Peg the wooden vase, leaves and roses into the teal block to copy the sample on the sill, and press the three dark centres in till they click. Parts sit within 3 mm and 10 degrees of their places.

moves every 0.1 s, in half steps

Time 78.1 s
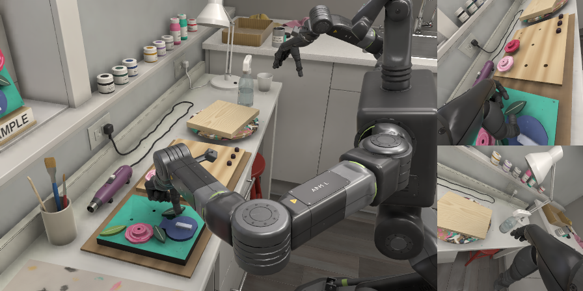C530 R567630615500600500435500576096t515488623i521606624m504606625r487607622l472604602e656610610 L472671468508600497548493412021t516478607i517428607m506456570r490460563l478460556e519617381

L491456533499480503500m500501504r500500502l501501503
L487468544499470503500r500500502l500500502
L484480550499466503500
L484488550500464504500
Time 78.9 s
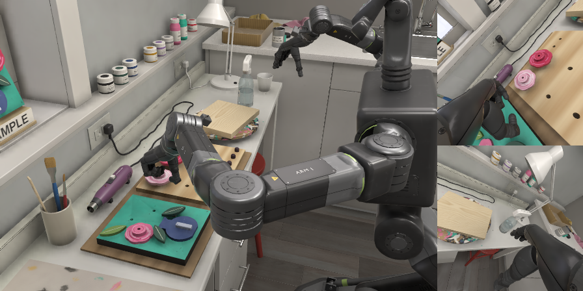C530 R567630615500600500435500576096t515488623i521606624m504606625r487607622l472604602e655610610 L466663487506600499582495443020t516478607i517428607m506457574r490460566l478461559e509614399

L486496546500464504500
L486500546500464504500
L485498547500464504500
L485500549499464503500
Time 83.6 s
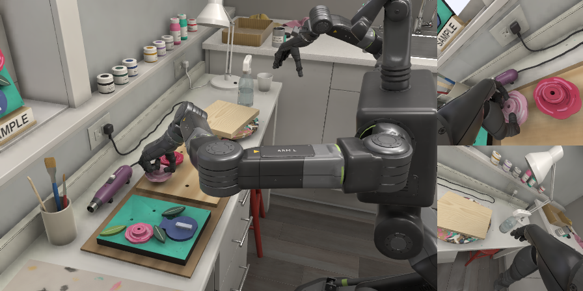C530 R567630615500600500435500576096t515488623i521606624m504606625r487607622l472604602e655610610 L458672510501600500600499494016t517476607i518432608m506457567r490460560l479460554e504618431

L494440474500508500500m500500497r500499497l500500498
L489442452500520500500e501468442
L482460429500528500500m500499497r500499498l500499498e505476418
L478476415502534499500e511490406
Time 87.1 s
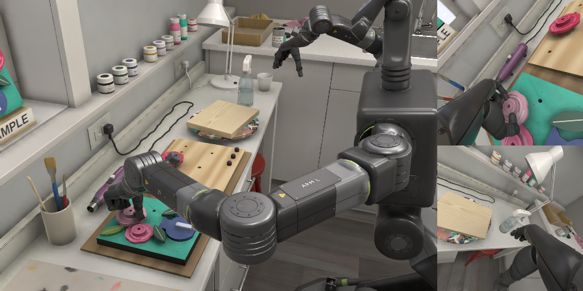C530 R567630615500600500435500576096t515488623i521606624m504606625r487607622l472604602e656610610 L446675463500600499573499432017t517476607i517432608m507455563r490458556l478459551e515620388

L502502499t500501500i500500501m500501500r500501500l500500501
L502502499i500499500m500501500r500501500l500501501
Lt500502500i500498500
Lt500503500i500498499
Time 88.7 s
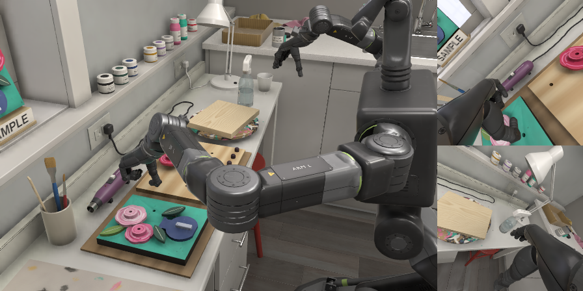C530 R567630615500600500435500576096t515488623i521606624m504606625r487607622l472604602e655610610 L452663484501600499591499459031t516484607i516422608m507456574r490460566l478461559e508613403

L524498575500460500500e478492581
L523498573500460500500e481496586
L522498571500462500500e485498591
L522498571501462502500e492498595
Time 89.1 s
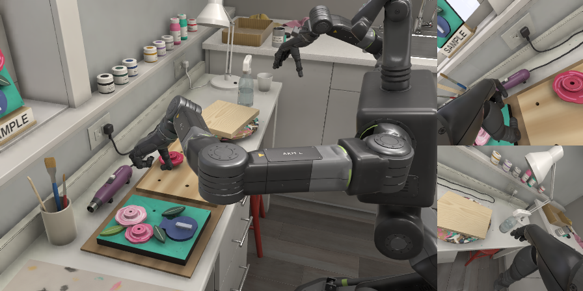C530 R567630615500600500435500576096t515488623i521606624m504606625r487607622l472604602e655610610 L456663500501600499599499486031t516484607i516422608m507456574r490460566l478461559e504612421

L523498573501462502500e498498598
L524498575500462500500e505500608
L523498577500462500500e512500614
L524500579500462500500
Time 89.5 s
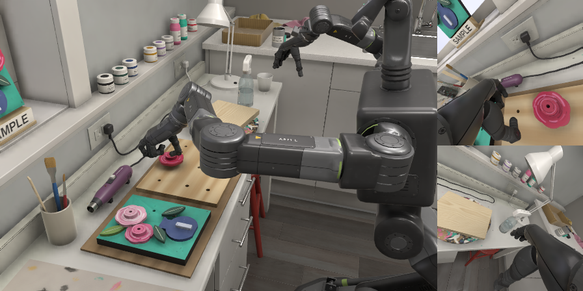C530 R567630615500600500435500576096t515488623i521606624m504606625r487607622l472604602e656610610 L461663517501600500599499514031t516484607i516422608m507456574r490460566l478461559e505612442

L525504577500464500500
L522506565501472502500
L517514550501478502500
L510520526
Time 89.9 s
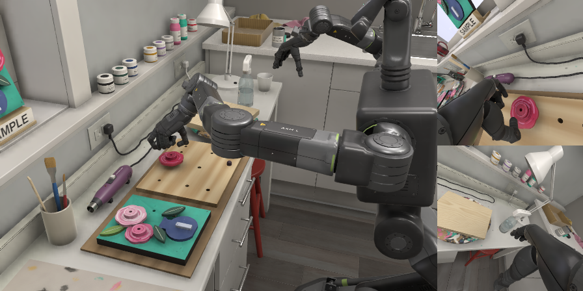C530 R567630615500600500435500576096t515488623i521606624m504606625r487607622l472604602e655610610 L465665531501600500593499536031t516484607i516422608m507456574r490460566l478461559e511614463

L504520509500496500500
L501512497
L501504497
L501500497
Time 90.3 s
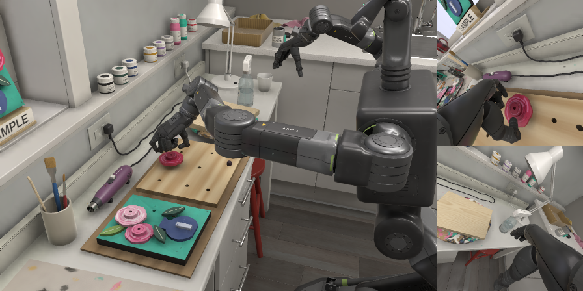C530 R567630615500600500434500576096t515488623i521606624m504606625r487607622l472604602e655610610 L466669532501600500593499537031t516484607i516422608m507456574r490460566l478461559e512616465

hold
hold
hold
L501510497
L501520497
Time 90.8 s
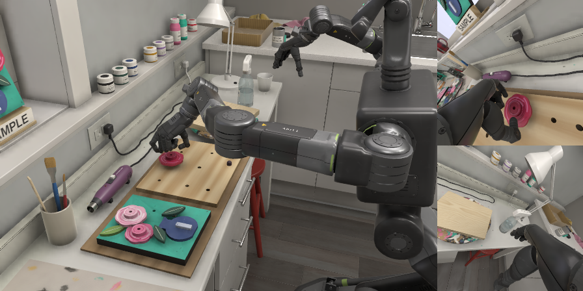C530 R567630615500600500435500576096t515488623i521606624m504606625r487607622l472604602e655610610 L466670533501600500593499537031t516484607i516422608m507456574r490460566l478461559e512616465

L501524497
L501518497
L501512497
L501510497
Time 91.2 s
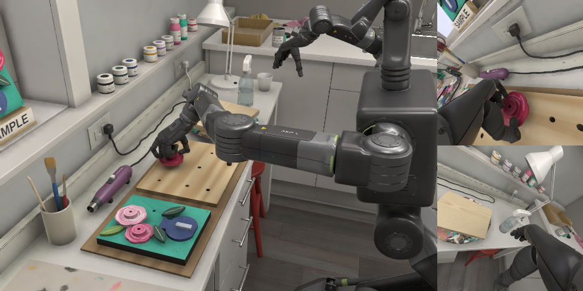C530 R567630615500600500435500576096t515488623i521606624m504606625r487607622l472604602e655610610 L466674532501600500593499537031t516484607i516422608m507456574r490460566l478461559e512619465

hold
hold
hold
Lt500495499i500505500
hold
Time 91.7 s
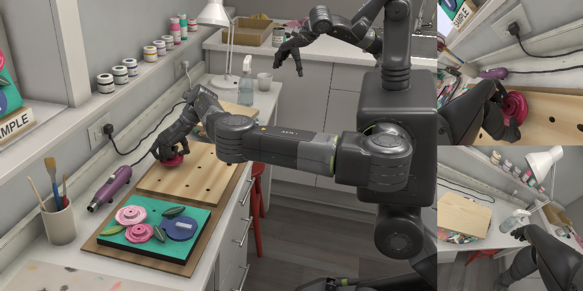C530 R567630615500600500435500576096t515488623i521606624m504606625r487607622l472604602e655610610 L466675532501600500593499537029t516484607i516423607m507456574r490460566l478461559e512619465

Li501505500
Lt501497500i501505500
Lt501497500i501505500
Li500505500
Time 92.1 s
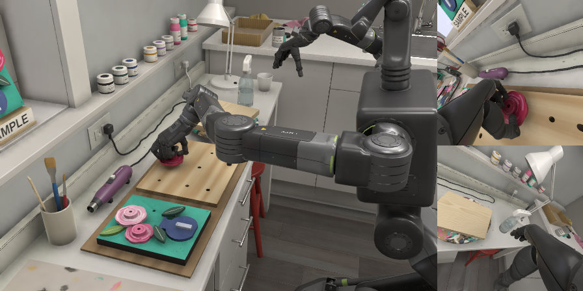C530 R567630615500600500435500576096t515488623i521606624m504606625r487607622l472604602e655610610 L466675532501600500593499537021t516479606i517429607m507456574r490460566l478461559e512619465

Lt500501500i499500500
Lt500499500i500503499m500500499r500500499
Lt500495499i501506498m500500497r500500497l501500498
Lt500493498i501507497
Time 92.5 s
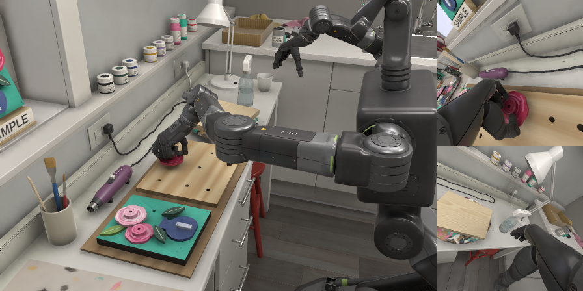C530 R567630615500600500435500576096t515488623i521606624m504606625r487607622l472604602e655610610 L466675532501600500593499537019t516478606i517432607m507456572r490460564l479461558e512619465

Li501506498m500500497r500500497l501499497
Lt501492498i501508498m500500497r500500497
L501492497m500500497r500500497l500500498
L501482497t501492498i501509497m500500497r500500497l500500498e501486502
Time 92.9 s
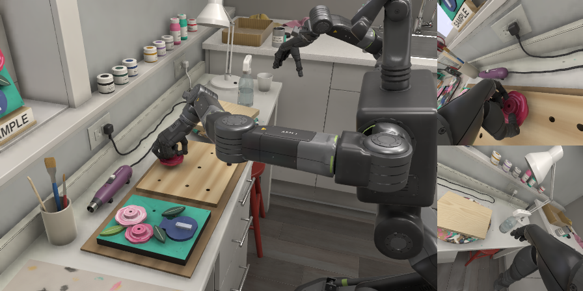C530 R567630615500600500435500576096t515488623i521606624m504606625r487607622l472604602e655610610 L466674532501600500593499537018t516477607i517432608m507456569r490460561l479460555e512619465

L500464496t501492497m500500497r500500497l500500498e498476501
L501450493i502510496m500500497l500499498e496472497
L500444480500508500500m500500497r500499498l500499498e487470473
L498448468500520500500m500500497r500499498l500499498
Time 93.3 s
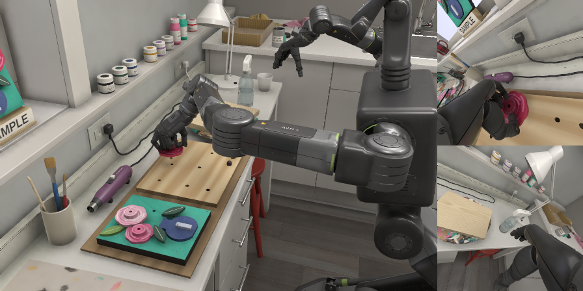C530 R567630615500600500435500576096t515488623i521606624m504606625r487607622l472604602e655610610 L465665530501600500594500533018t516476607i517432608m507456565r490459558l479459552e511614463

L494460450500530500500t501491497m500499498
L495474443502534499500
L493486439502536499500m500499499r499499499l500499499
L494492441500538500500
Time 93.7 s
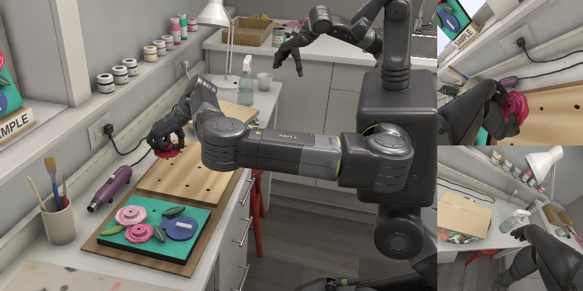C530 R567630615500600500434500576096t515488623i521606624m504606625r487607622l472604602e655610610 L464660519501600500600499509018t516476607i517432608m507455563r490459556l478458551e505611444

L495496443499538498500
L496498444499538498500r500498499e496496416
L496498444500538500500
L496496444500538500500
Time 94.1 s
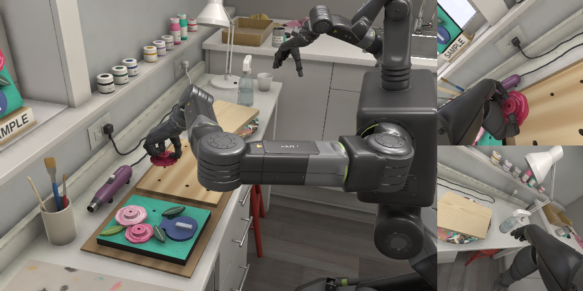C530 R567630615500600500434500576096t515488623i521606624m504606625r487607622l472604602e656610610 L463660507501600499598499480018t516476607i517432608m507455563r490457556l478458551e504610426

L496498444500536500500
L494498445502536499500
L495498447502538499500
L495498447500538500500
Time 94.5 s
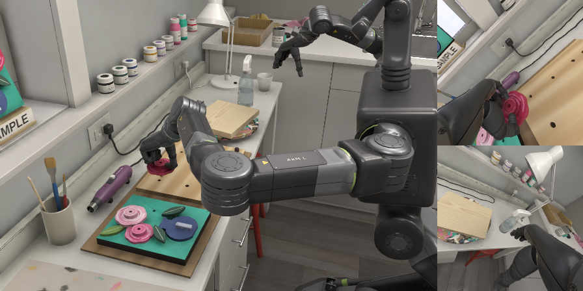C530 R567630615500600500434500576096t515488623i521606624m504606625r487607622l472604602e656610610 L462660496501600499589499454018t516476607i517432608m507455563r490457555l478458551e506612410

L496498444500538500500e518500436
L495498443500538500500e520498440
L494498441500536500500
L494500441502536499500
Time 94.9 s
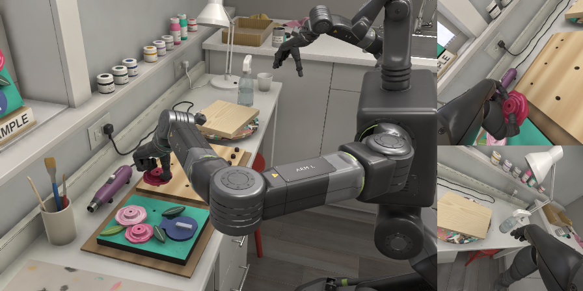C530 R567630615500600500434500576096t515488623i521606624m504606625r487607622l472604602e656610610 L461660484500600499573499432018t516476607i517432608m507455563r490457555l478458551e510612397

L493506439502538499500
L493512439500536500500
L497522451500530500500
L496528464500522500500
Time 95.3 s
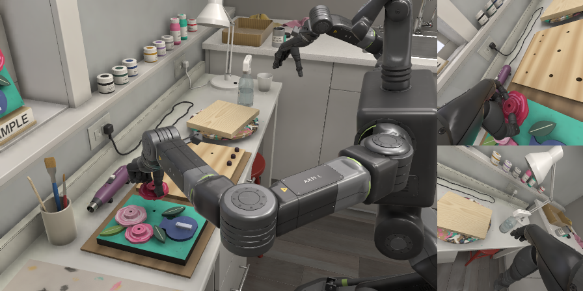C530 R567630615500600500435500576096t515488623i521606624m504606625r487607622l472604602e655610610 L459664473501600499555499417018t516476607i517432608m507455563r490457555l478458551e514615388

L500528480500512500500
L501522493
L502512499
L502506499
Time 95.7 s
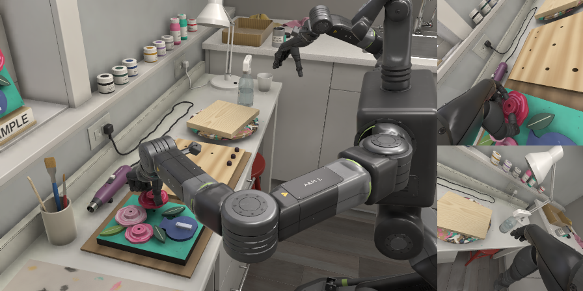C530 R567630615500600500435500576096t515488623i521606624m504606625r487607622l472604602e655610610 L459668472501600499552499415018t516476607i517432608m507455563r490457555l478458551e515618387

hold
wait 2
L501498497500498500500
L501500497500492500500
L501502497500488500500
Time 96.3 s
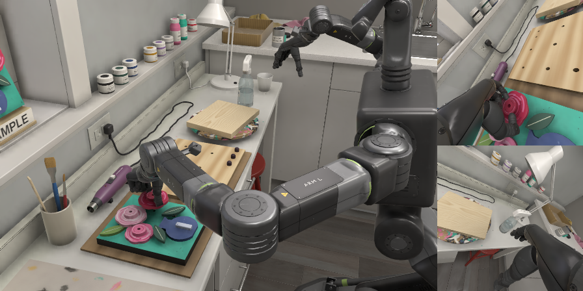C530 R567630615500600500435500576096t515488623i521606624m504606625r487607622l472604602e655610610 L459669472501600499554499416018t516476607i517432608m507455563r490457555l478458551e515618387

L499502498500486500500
L498502496500488500500
L501502497
L504502498
